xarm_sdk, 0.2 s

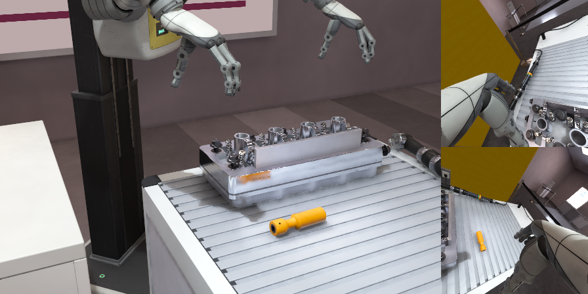R 468 -520 355, 1 2 -100, 100 -6 1, 104, tips 9 -10 133, 25 112 135, 7 113 135, -11 113 131. L 674 -30 319, 0 0 -100, -100 0 0, 104, tips 9 10 133, 25 -112 135, 6 -113 135, -11 -113 131. Camera 820 -1368 612, -33 86 -39, 94 35 -1
right.set_servo_cartesian([467.7, -519.7, 354.7, 179.3, -1.2, 86.7])
right.set_gripper_position(850)
right.move_thumb(8.8, -9.9, 133.1)
right.move_index(24.9, 112.2, 134.9)
right.move_middle(6.5, 112.7, 135.4)
right.move_ring(-11.4, 113.1, 131.4)
left.set_servo_cartesian([673.6, -29.6, 319.2, 179.9, 0.1, -90.0])
left.set_gripper_position(850)
left.move_thumb(8.8, 9.9, 133.1)
left.move_index(24.9, -112.5, 134.8)
left.move_middle(6.5, -112.5, 135.3)
left.move_ring(-11.4, -113.2, 131.3)

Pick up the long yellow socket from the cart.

right.set_servo_cartesian([468.4, -546.7, 340.5, 179.1, -3.0, 80.2])
left.set_servo_cartesian([673.5, -30.0, 319.4, 180.0, 0.1, -90.0])
